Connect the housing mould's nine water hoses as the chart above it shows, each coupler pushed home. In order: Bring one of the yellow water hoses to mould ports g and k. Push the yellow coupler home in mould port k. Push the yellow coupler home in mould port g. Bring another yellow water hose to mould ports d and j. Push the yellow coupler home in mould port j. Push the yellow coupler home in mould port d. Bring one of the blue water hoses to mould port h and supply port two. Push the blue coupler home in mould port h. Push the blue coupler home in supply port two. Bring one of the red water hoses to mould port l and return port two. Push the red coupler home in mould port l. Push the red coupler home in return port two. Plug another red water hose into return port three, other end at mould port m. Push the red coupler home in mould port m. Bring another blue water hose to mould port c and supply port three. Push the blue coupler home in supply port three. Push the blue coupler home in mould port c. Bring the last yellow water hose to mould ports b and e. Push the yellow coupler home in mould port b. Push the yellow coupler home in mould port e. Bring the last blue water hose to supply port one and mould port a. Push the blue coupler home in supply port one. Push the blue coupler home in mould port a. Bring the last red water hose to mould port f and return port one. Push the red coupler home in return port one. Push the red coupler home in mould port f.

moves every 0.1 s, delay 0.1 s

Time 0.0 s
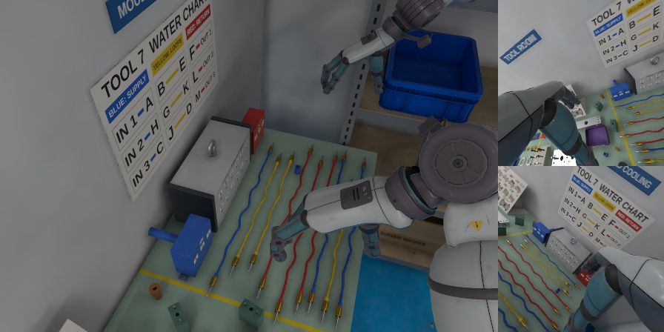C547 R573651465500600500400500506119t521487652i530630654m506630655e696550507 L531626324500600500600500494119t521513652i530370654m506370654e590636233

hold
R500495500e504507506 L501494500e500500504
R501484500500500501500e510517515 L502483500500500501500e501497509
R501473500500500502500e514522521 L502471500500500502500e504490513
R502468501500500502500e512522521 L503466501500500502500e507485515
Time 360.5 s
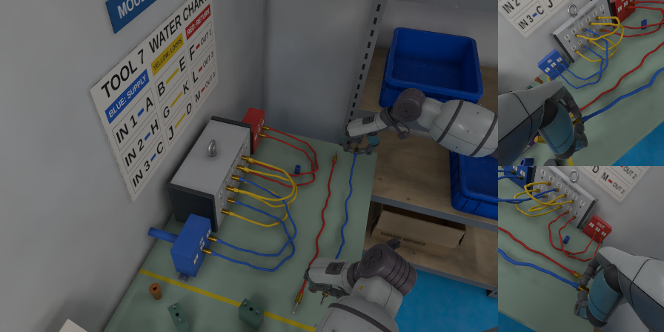C547 R593726478501600503405500532001t523541633i527570635m509555579e711676408 L550726351508599492588490453000t523456633i527427635m509444579e515685241

R496473494503499499500 L497474503494509494500e486487511
R492474490503498499500 L494474502494510495500e484485509
R485472483503496499500 L489471501496512497500e481481506
R478472478504495499500 L483470501497514500500
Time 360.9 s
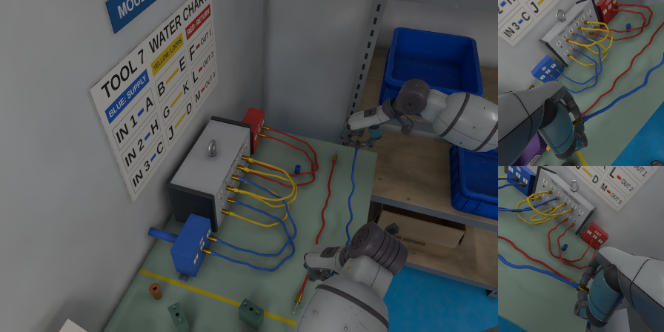C547 R590713474502600508404500529001t523541633i527570635m509555579e712674410 L548713351513598482578479441000t523456633i527427635m509444579e507677246

R472475471504493499500 L477472500500517503500
R467475467505491500500 L472473500502518505500
R465477464505490500500 L470476499503518506500
R465478462505490499500 L471477499504517506500
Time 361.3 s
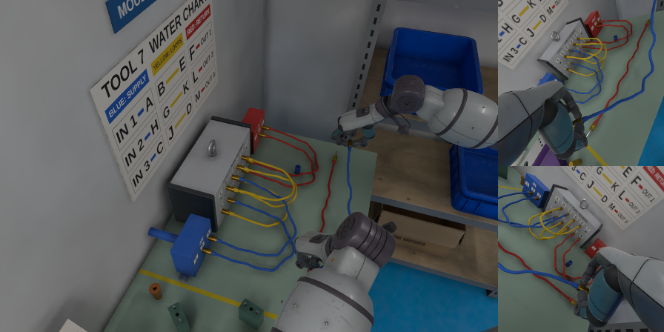C547 R577703461502599515402499518001t523541633i527570635m509555579e707673415 L537702351502598481563484424000t523456633i527427635m509444579e498666241

R466478463504491499500e476502516 L472478500504517506500
R467477464504491499500e473504515 L472478501505518507500
R466477464504490500500 L472479501505518507500
R465478463505490500500 L473480500505517506500
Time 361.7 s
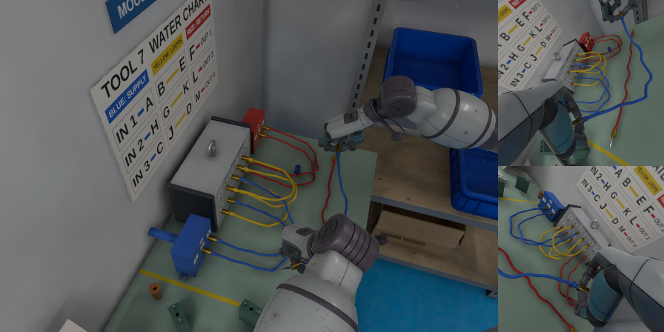C547 R565695448501598521400500507001t523541633i527570635m509555579e700673420 L527695352489599487546493411000t523456633i527427635m509444579e493657234

R463482464505491500500 L473483500504517505500
R460487464505491500500 L473487501504516504500e493472473
R457493465504491500500 L472493502504515503500
R455498465505492501500e450520498 L471498503503515502500
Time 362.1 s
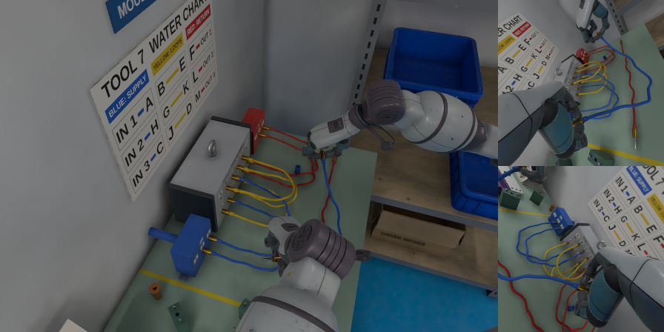C547 R550689434498596529400500494001t523541633i527570635m509555579e685676426 L516688352479598495524500403000t523456633i527427635m509444579e490646224

R455500466505492501500e450520494 L472501503503514501500
R456500466505492501500 L474502504503514500500
R456498467505493502500 L475502506503514500500
R457502466505493502500 L475504506503513500500
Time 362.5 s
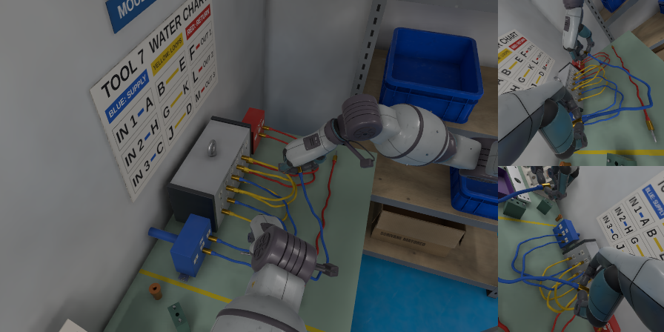C547 R532688420494593535402500483001t523541633i527570635m509555579e664683425 L505688354477597503504504400000t523456633i527427635m509444579e489638216

R457505466505492502500 L474506507503513500500
R457510467505492501500 L472511507502514499500t505487494
R463518471505492501500t505515493 L472523508502515496500
R470525477504492501500 L472536511502515494500
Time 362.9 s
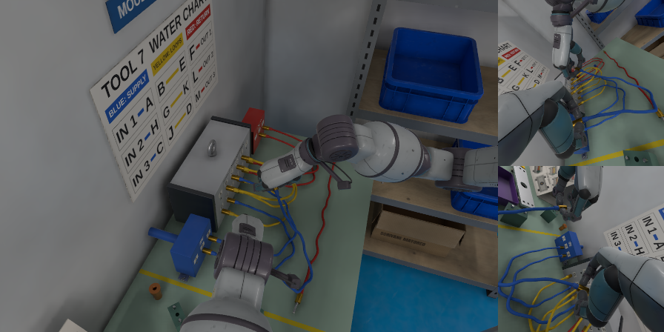C547 R513692406488590542404501471001t523541633i527570635m509556579e642688419 L493693357480597511481507402000t524455633i527427635m509444579e488633214

R482529486502492501500 L475545514502513492500
R490530493500494501500 L478550516501511491500
R495530498499495501500 L481550514500510490500
R496530499499496501500 L482549510500509490500
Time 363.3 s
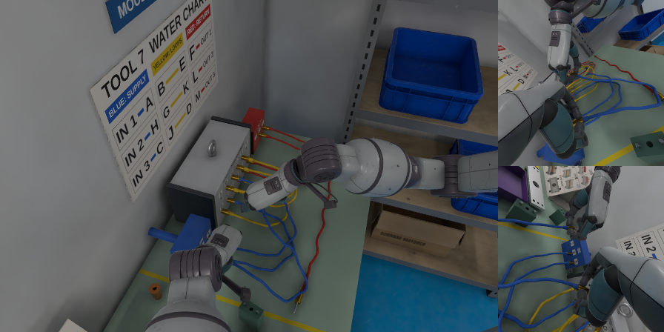C547 R507702401484589543407501464001t525541632i527570636m509556579e641690417 L484710363492599514468511406000t524455633i527427635m509444579e487637219

R495525501500496501500 L483541507501507490500
R494519501 L485534505501505490500
R493512502 L488524504501503492500e504517517
R495509502 L491517503501501494500
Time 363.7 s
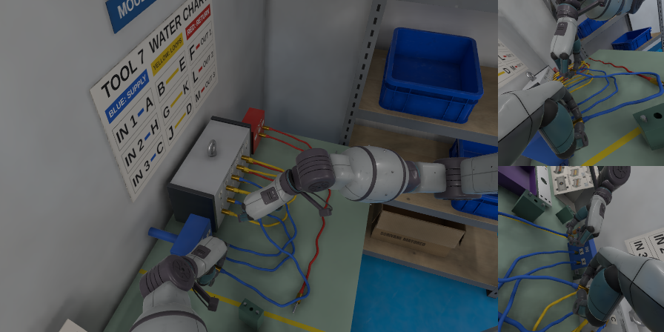C547 R504712402482589542408501460001t526541633i527570636m509556579e643691415 L478725365508599515461517410000t525455633i527427635m509444579e489647229

R497505501t502514494 L496510501
L499503500500500499500
hold
hold
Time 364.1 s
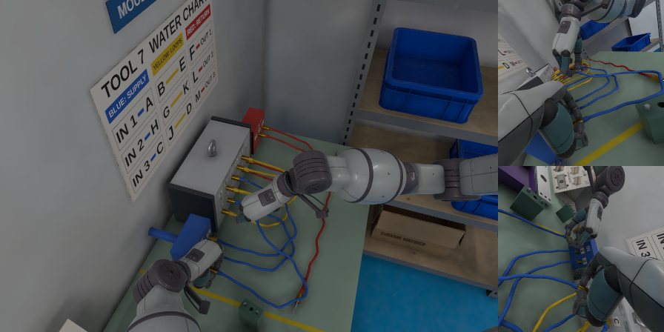C547 R503713402482589542408500460001t526541633i527570636m509556579e643692415 L477729366512598516461519410000t525455633i527427635m509444579e489650233

hold
Li503513492
L500500500
R500501500 L500502500
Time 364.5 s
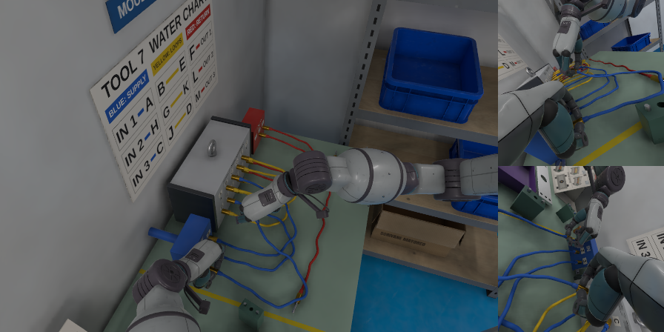C547 R503714402482589542408500460001t526541633i527570636m509556579e643692415 L477729366512598516461519410000t525455633i527427635m509444579e489650233

hold
L500502500
hold
hold
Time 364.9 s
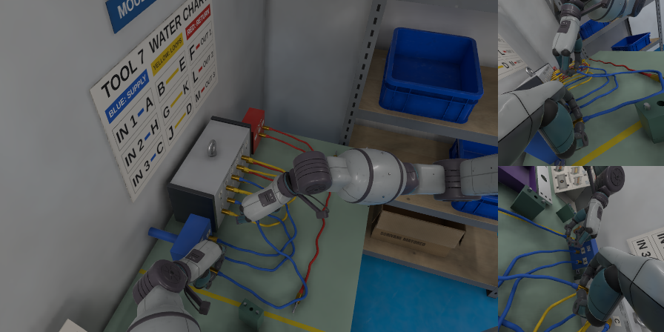C547 R503714402482589542408500460001t526541633i527570636m509556579e643692415 L477729366512598516461519410000t525455633i528427635m509444579e489651233

hold
hold
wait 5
Rt501513494i503486491
hold
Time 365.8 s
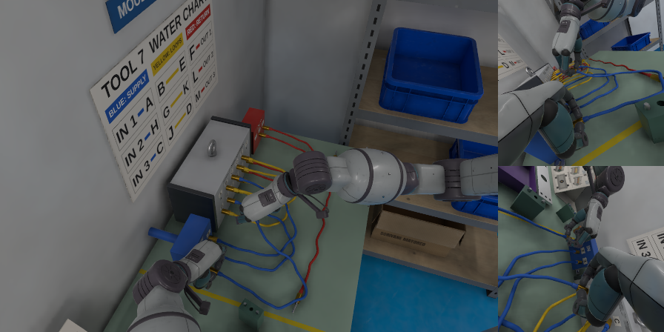C547 R503714402482589542408500460001t526541633i527570636m509556579e643692415 L477730366512598516461519410000t525455633i528427635m509444579e489651233

hold
hold
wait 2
L499502502500500499500
R500500501 L498504505
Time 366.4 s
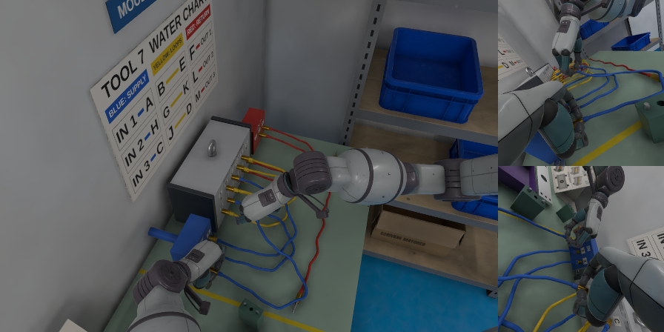C547 R503714402482589542408500460001t525541633i528570636m509556579e643692415 L477730366512598516461519410000t525455633i528427635m509444579e489651233

L497504505
L495502503
L495500502
L496500502
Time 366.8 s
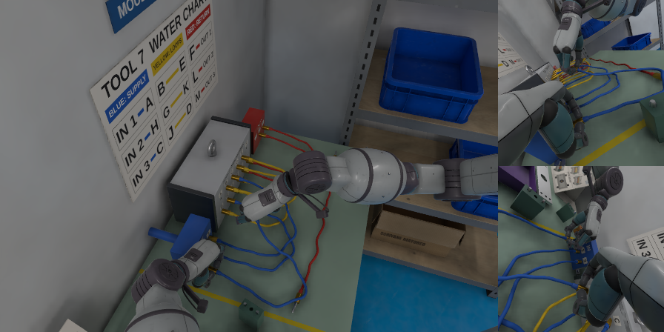C547 R503714402482589542408500460001t525541633i528570636m509556579e643692415 L476731367512598516461519410000t525455633i528427635m509444579e490652235

L496500502
L496500501
L497500501
hold
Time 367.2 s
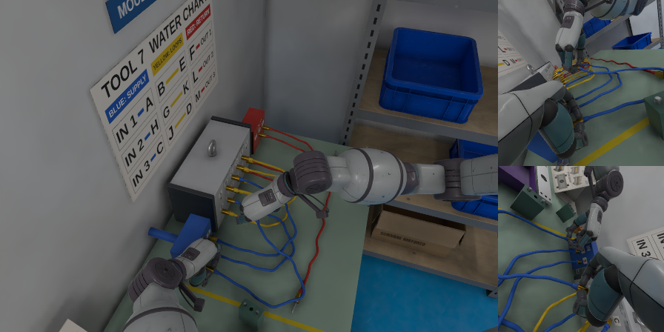C547 R503714402482589542408500460001t525541633i528570636m509556579e643692415 L474731368512598516461520410000t525455633i528427635m509444579e490652236

hold
hold
Lt504488495
hold
L500499500500500502500t503489496i501512493
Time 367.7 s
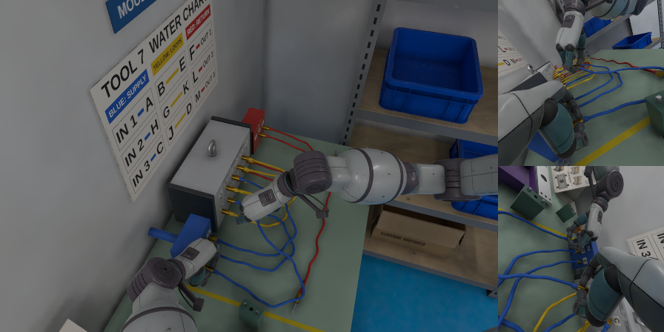C547 R503714402482589542408500460001t525541633i528570636m509556579e643692415 L474731368512598516461519410000t525455633i528427635m509444579e490652236

L499498501500498506500t503490496
L498498502500496510500t503491496i501511494
L498498502500495511500t503491497i502510495
L498498503500495512500t503492497e494486494
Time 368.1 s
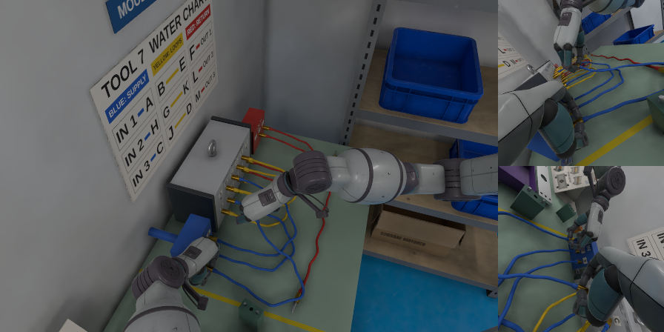C547 R503714402482589542408500460001t525541633i528570636m509556579e643692415 L473731369505599516462516409000t525456633i527427635m509444579e489650235

L497498502500495512500
L497497502501497509500t501496498i501505497
L499499501501498505500t499500500i499500500
L500499500i500499500
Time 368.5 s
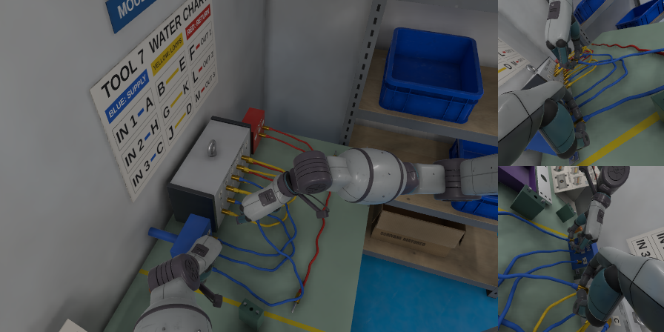C547 R503714402482589542408500460001t525541633i528570636m509556579e643692415 L472730370489598516465511407001t527456633i527427635m509444579e487646233

Rt501513495i503485490 L502499499500499502500t499500500i500499500
L505500499501499502500t499501500i500499500
L509500498501499504500i500499499
L512501497502499505500t499505500i499495500m500500501
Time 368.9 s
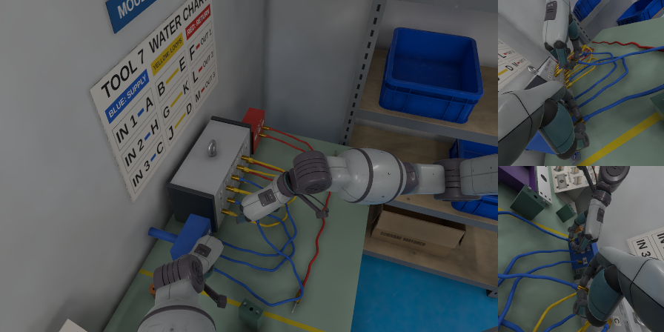C547 R503714402482589542408500460001t525541633i527570635m509556579e643692415 L472729369485598516467511406002t526458634i527426636m509444579e487645231

L511500498502498505500t499506500m500501506
L509500498501498503500t499506499m500502509
L504499500501499502500t499502500m500502509
L501500500m500500507
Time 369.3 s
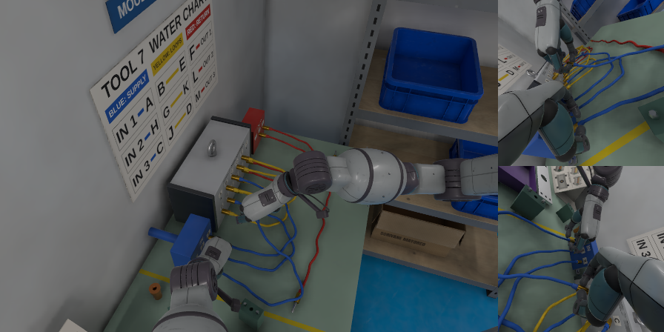C547 R503714402482589542408500460001t525541633i527570635m509556579e643692415 L476729369479596518468511406010t525463633i526421636m509445584e488646228

Lt500499500m500500505
Lt500497500i501504500
Lt500495500i501505500
Li501505500
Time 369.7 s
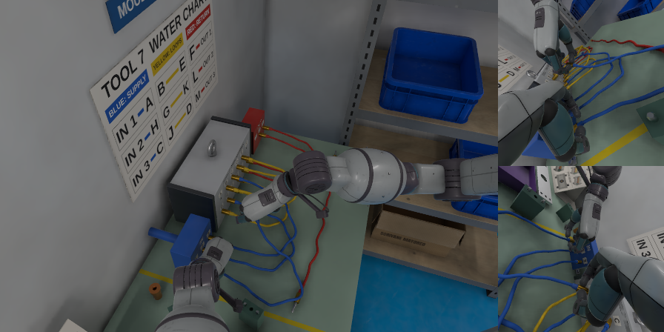C547 R503714402482589542408500460001t525541633i527570635m509556579e643692415 L476729369478596518468511406009t524463633i526421636m509446592e488646228

Lt500497500i500505500
Lt500502500i500505500
Li501505500
Lt500503500i501505500
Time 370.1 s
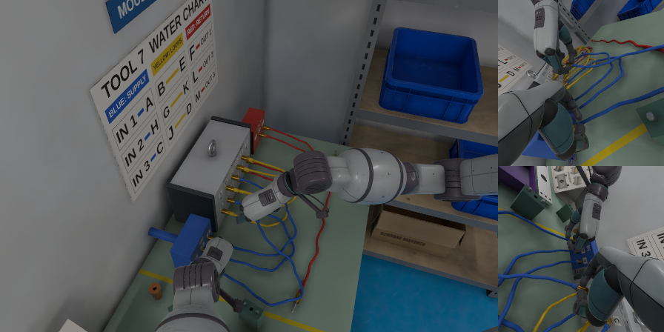C547 R503714402482589542408500460001t525541633i527570635m509556579e643692415 L476729369478596518468511406002t524459634i527428636m509446592e488646228

Li501505500
Lt500495499i500502499
Lt500496500i500501500
Lt500498500
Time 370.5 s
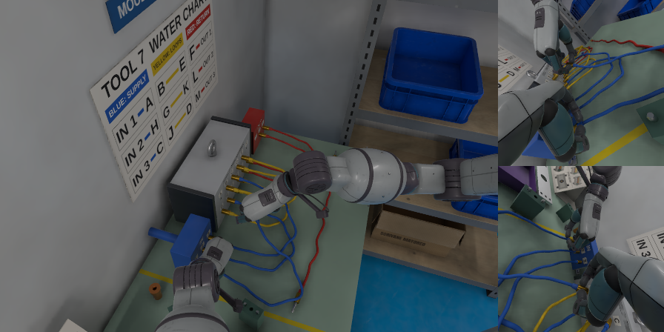C547 R503714402482589542408500460001t525541633i527570635m509556579e643692415 L476729369478596518468511406001t524461633i528434636m509446592e488646228

Lt500496498i500504498m500500499
Lt500492497i501508496m500500496
Lt501490495i502510494
Lm500500496
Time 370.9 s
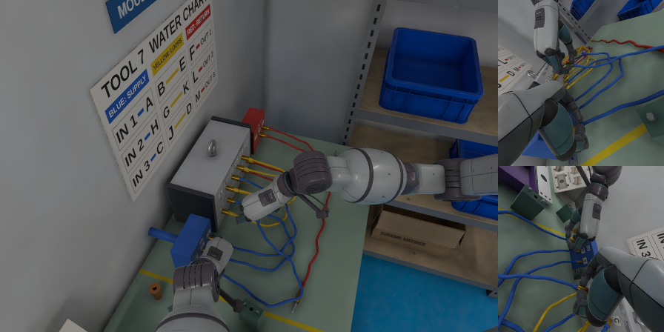C547 R503714402482589542408500460001t525541633i527570635m509556579e643692415 L476729369478596518468511406000t524460634i528434636m509446590e488646228

Lt501488495i502511494m500500496
L497501501m500500496
L493501503m500500496
L489501504e496496507
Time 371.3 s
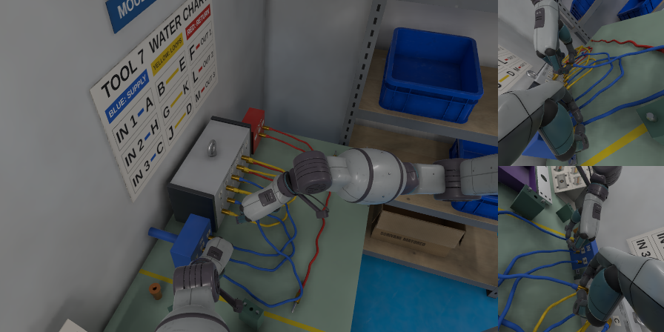C547 R503714402482589542408500460001t525541633i527570636m509556579e643692415 L476729369479596518468511406000t524460634i528434636m509446586e488646228

L485502505m500500496
L482502506
L478503506
L475502507i502509496m500499498
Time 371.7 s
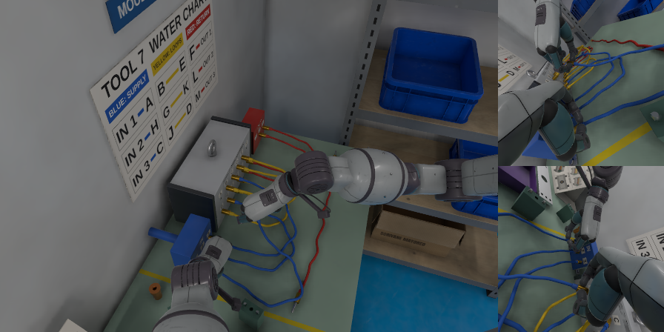C547 R504713402482589542408500460001t525541633i527570636m509556579e643692415 L476729369479596518468511406000t527461634i528435634m509446581e487645229

L473503506
L477505504
L482506501
Rt500513495
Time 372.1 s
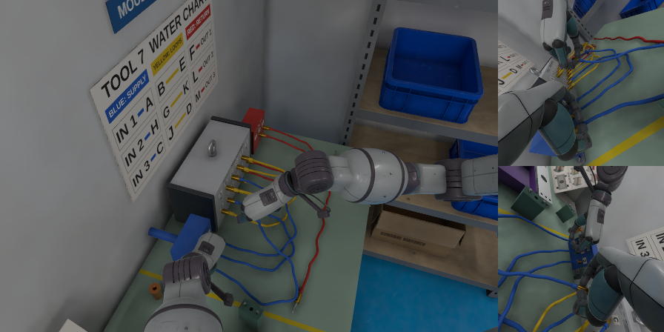C547 R504713402482589542408500460001t525541633i527570635m509556579e643692415 L471728372479596518469511406000t529461635i530437632m509445579e487645232

hold
hold
hold
hold
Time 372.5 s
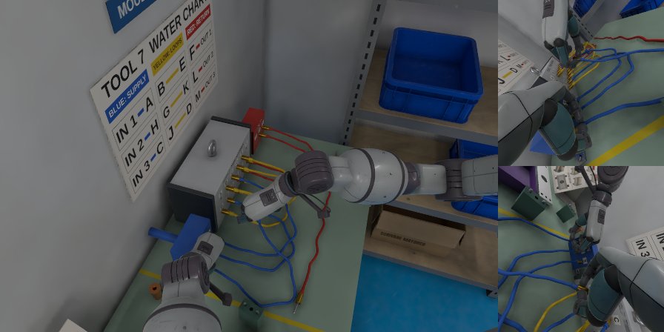C547 R504714402482589542408500460001t525541633i527570636m509556579e643692415 L471728372479596518469511406000t529461635i530436632m509445579e487645232

hold
hold
hold
hold
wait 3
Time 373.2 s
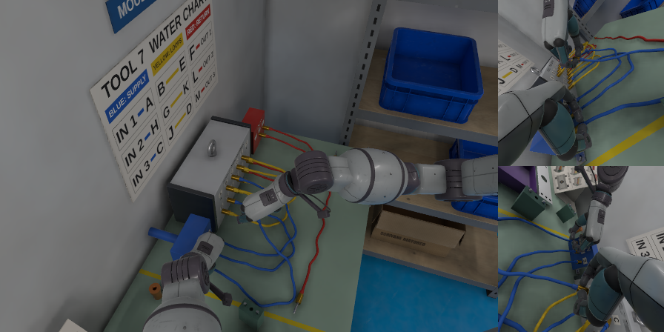C547 R504713402482589542408500460001t524541633i527570636m509556579e643692415 L471728372479596518469511406000t529461635i530436632m509445579e487645232

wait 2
L492506498
L497506496
L502506495
L505506494t497490495i500506498m500499499
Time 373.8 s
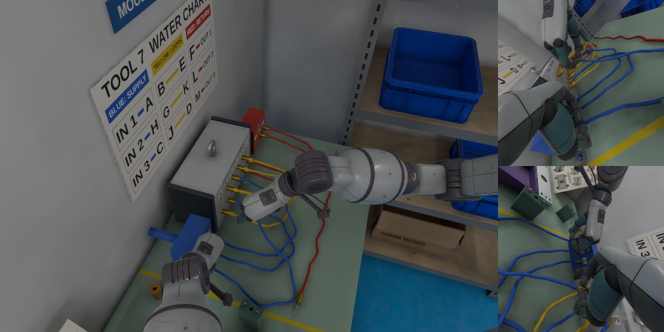C547 R504714402482589542408500460001t524541633i527570636m509556579e643692415 L471728371478596518469511406000t529461635i530436633m509445579e487645231

L505506494t500497498i500502499m500499500
R500499499 Lt503501500i500501499m500501500
Lt504502500i501501499m500501501
Li500501499
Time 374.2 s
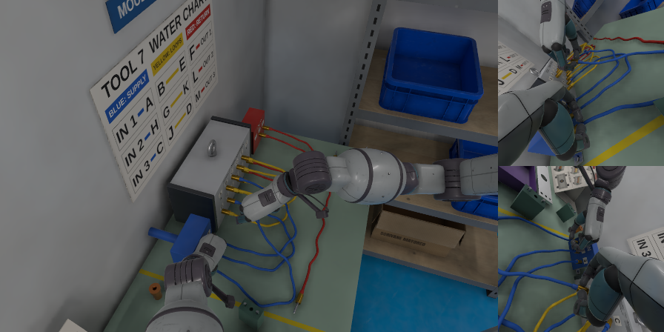C547 R503714402482589542408500460001t524541633i527570636m509556579e643692415 L472729371479596518468511406000t527460634i529434634m509444579e487645230

Lt500503500i500500499
Lt500504500i500498499
Lt498505500i499491500m500500504
Lt497506499i498485501m500500507
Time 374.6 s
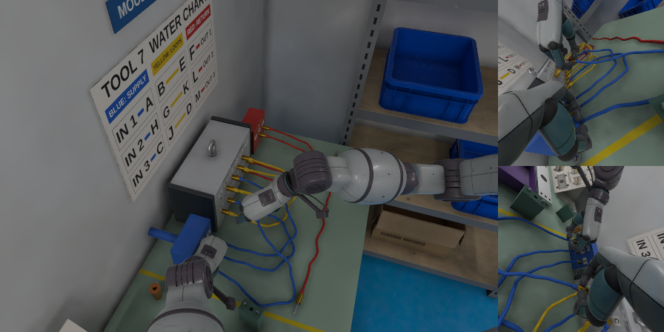C547 R503714402482589542408500460001t524541633i527570636m509556579e643692415 L473730370478596518468511406005t529464635i529432633m509445580e487645230

Lt497503499i497486501m500501509
Lt497500499i498490502m499500507
Lt498497500i497494502m499500506
hold
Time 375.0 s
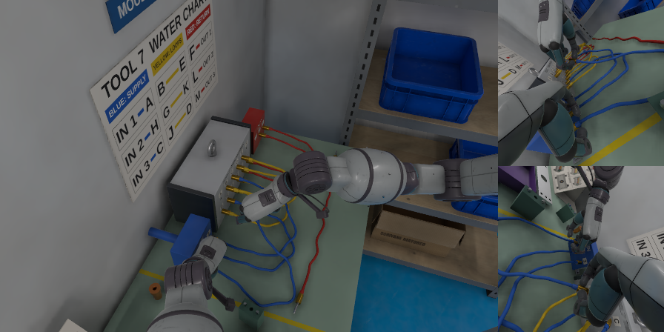C547 R503714402482589542408500460001t524541633i527570636m509556579e643692415 L472729370478596519468511406015t526468634i527418634m509446589e487645229

Lt499498500
Li499499501m500500501
hold
L501499501i499500501
L504491500498498501500
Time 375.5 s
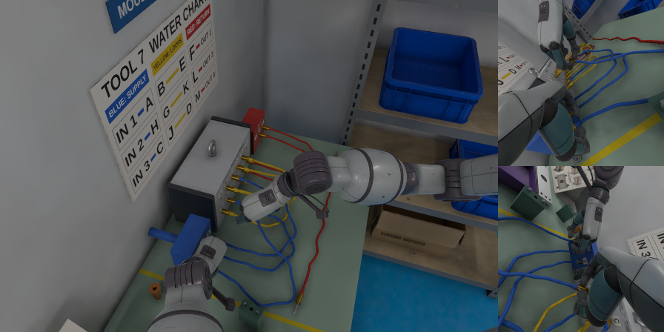C547 R503714402482589542408500460001t524541633i527570636m509556579e643692415 L473729370479596519468511406013t524465634i525417636m508446592e487645229

L508481499496496503500i499501501
R500499501499499500500 L513469497495493505500i500502500
R500499501499497499500 L518464495494491506500i500502499
R498497503499493497500 L518467495495487505500e500497497
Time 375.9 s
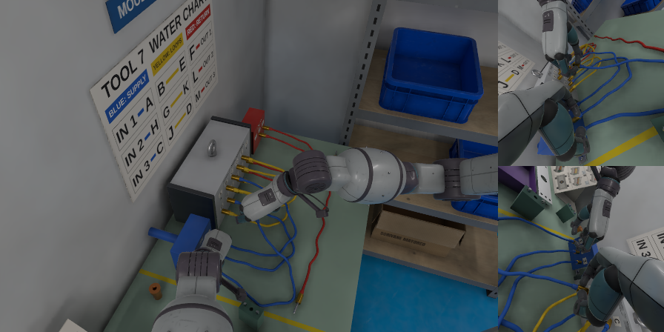C547 R503714402482589541409500459001t524541633i527570636m509556579e643692415 L476721369473596512474505404013t524465634i525418636m508446593e487644228

R496496505498489495500 L515473498496485504500i500501499
R494495507498487493500 L512481500498483503500
R494497508497485492500 L511486502499483503500
R494496507497485492500t502512496i504484489 L512487501499483503500
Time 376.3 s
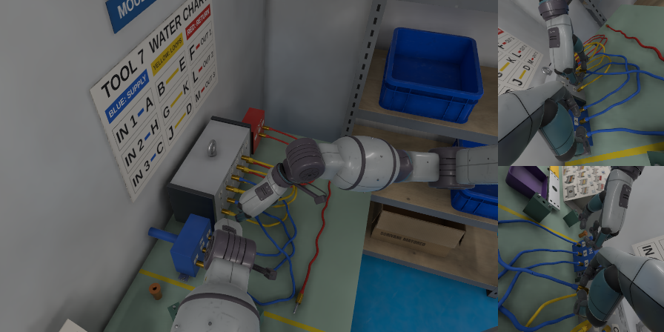C547 R502712404482591537416506445001t524541633i527570636m509556579e639687421 L482710367467594501495500400012t524465634i526419635m508446593e488644228

R494495507497485492500 L513486501499484503500
R494494506497485492500e478485512 L513486501499484503500
R494495507497484492500e477486510 L512487501499483503500
R494496507497485491500 L512487501500483503500
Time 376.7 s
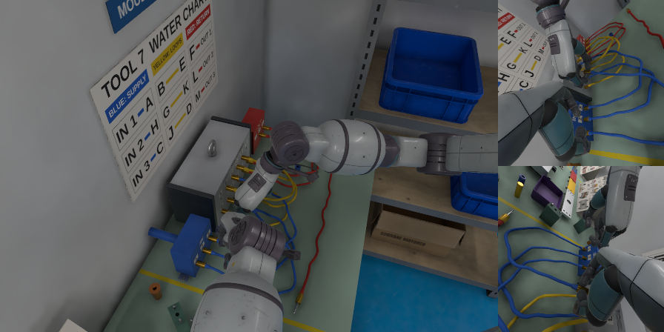C547 R499710406485594530433513426001t525541634i527570635m509556579e629678428 L487704367464593492522500402012t524465634i526419635m508446593e489651233

R493497507497485491500 L512487501500484503500
R491500507497487490500 L511491501499485503500
R489505507497488490500 L510495501498487502500
R487510506498492489500 L507501501498490501500e502506517
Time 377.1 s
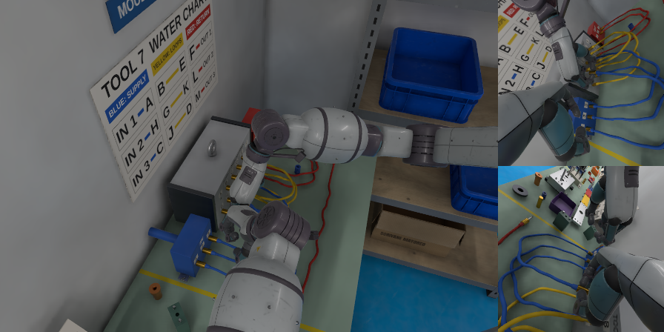C547 R496711409493597524451517415001t525541634i527569635m509556579e618673430 L491700367464592484542501409012t524465634i526419635m508446593e491656241

R486515505499496489500 L504505502499494501500
R487516504500499490500 L502508501499497501500
R491515503501500493500 L502509500
R495508502501501496500
